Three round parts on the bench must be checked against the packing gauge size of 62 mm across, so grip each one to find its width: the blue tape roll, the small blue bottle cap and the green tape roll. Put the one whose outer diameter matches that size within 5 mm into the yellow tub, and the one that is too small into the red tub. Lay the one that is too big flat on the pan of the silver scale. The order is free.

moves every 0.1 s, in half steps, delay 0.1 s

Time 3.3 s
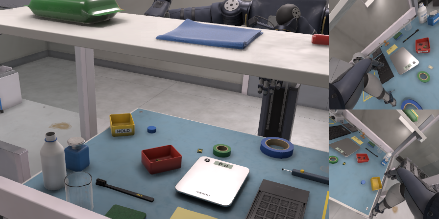C523 R495579604500600500455500411096t515488623i521606624m504606625r487607622l472604602e494578690 L579595526500600500545500589096t515512623i521394624m504394625r487393622l472396602e649601552

hold
Rt500498499i500502499
Rt500492497i500509496m500505498r500503499
Rt498485492i500516491m500513492r500510495l499505497
Rt498481487i500522485m500519487r500513491l499511492
Rt502483487i500515488m500518486r500520485l498518484
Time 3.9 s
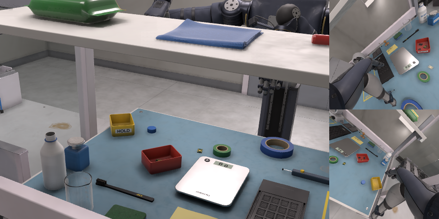C523 R495579604500600500455500411096t514477618i521615620m504614621r487613619l471607601e494578690 L579595526500600500545500589096t515512623i521394624m504394625r487393622l472396602e649601551

Rt502490491i500511490l499513487
Rt501496495i500505494m500506495r500510492
Rt498499498l499504495
Rl499504496
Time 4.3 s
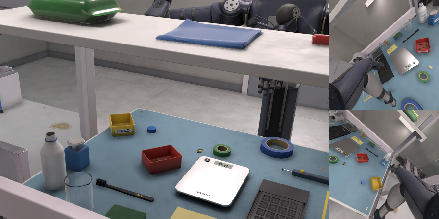C523 R495579604500600500455500411096t515464607i521629608m504630609r487630605l471620589e494578690 L579595526500600500545500589096t515512623i521394624m504394625r487393622l472396602e649601551

R500504500t500500499 L500504500
R500516500l499503496e500518500 L500516500e500518500
R500532500e500536498 L500534500e500534500
R500546500e501542504 L500546500e502544501
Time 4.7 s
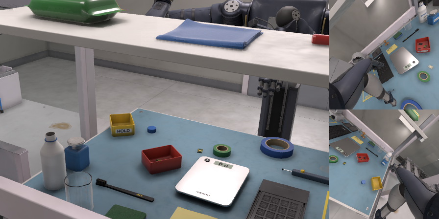C523 R495582604500600500455500411096t515464606i521629607m504630608r487631605l469624584e494579690 L579598526500600500545500589096t515512623i521394624m504394625r487393622l472396602e649602552

R500550500e502538510 L500548500e502544501
R500546500e501538506 L502546500e502544501
R502538501e500540500 L502540500e500540500
R500538500e500540500 L500538500e500540500
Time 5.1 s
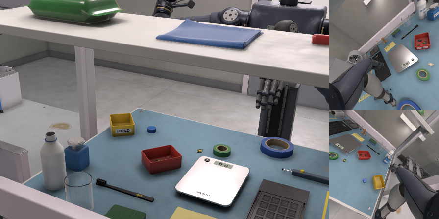C523 R494592604500600500455500411096t515464606i521629607m504630608r487631605l469625583e494588691 L579609526500600500545500589096t515512623i521394624m504394625r487393622l472396602e650612552

R500540500e500540500 L500540500e500540500
R500538500e500540500 L500538500e500540500
R500528500e498538492 L500530500e497534497
R500514500e497528488 L500514502e495520497
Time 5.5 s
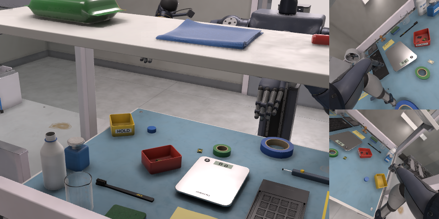C523 R495601604500600500455500411096t515464606i521629607m504630608r487631605l469625583e494597691 L579617526500600500545500589096t515512623i521394624m504394625r487393622l472396602e650621552

hold
L500498500
hold
hold
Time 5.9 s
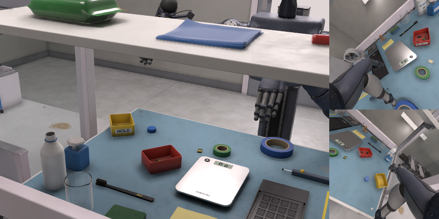C523 R494601604500600500455500411096t515464606i521629607m504630608r487631605l469625583e494600689 L578618526500600500545500589096t515512623i521394624m504394625r487393622l472396602e649623551

R522508491500496500500t500502503i500498502m500497502r500497502l501498503 L520500489e524494490
R546514477500494500500t500504505i500495504m500495504r500495505l502496505 L540498478e549490480
R567520463500490500500i500496504m500495504 L564498468e572486475
R582526454500486500500t500503503i500496503m500496503r500496503l501497504 L579498461e596476471
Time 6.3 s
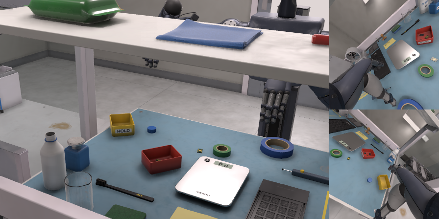C523 R501604601500600500458500409096t515467609i521626610m504627611r487627608l470623587e494602687 L584618523500600500545500589096t515512623i521394624m504394625r487393622l472396602e654622549

R587530450500484500500i500501500m500501500r500498501 L584494457e610462472
R587530450498484500500t500505503i500497502m500499501 L585492459e605464481
R585530453498484500500t501500500i500499501 L583494460e587482496
R586528455498482500500t500503502i500497502e508508438 L583494460
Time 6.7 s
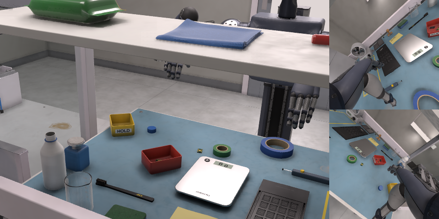C523 R519610590500600499469499405096t515471612i521624612m504625613r487625610l471620590e494609671 L602617514500600500545500589096t515512623i521394624m504394625r487393622l472396602e676616544

R585528453500480500500t500509505i500495503m500496502e508504438 L580496458
R585526453500480498500t500499500i500499500m500499500 L577498461
R589526452500480498500i500502499m500501500 L560498469
R589528452498480499500 L540498478
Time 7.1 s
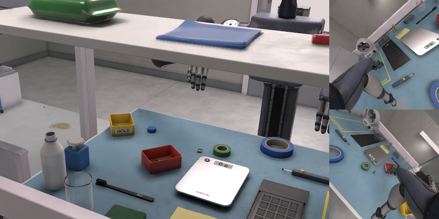C523 R538616580500600499483499401096t515474615i521621614m504622614r487625610l471619590e496612656 L619616505500600500545500589096t515512623i521394624m504394625r487393622l472396602e691615546

R587528452498480500500 L520498489
R585528453498482500500
R585526453498480499500
R588526454498480499500
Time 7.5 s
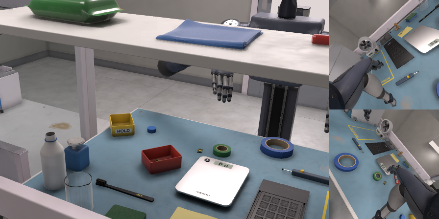C523 R558622569500600498498498400096t515470612i521624612m504624614r487625610l471619590e504617639 L623615503500600500545500589096t515512623i521394624m504394625r487393622l472396602e695615547

R590526454498480500500
R590526454498482500500
R589526452498482499500
R585528453498482499500
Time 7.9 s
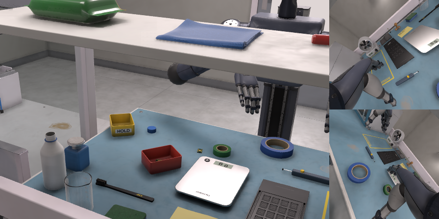C523 R577628559500600498512498401096t515470612i521624612m504624614r487625610l471619590e515620625 L623615503500600500545500589096t515512623i521394624m504394625r487393622l472396602e695614546

R582532456498482500500
R577540459498484500500
R565558464498486499500
R551570471498488499500
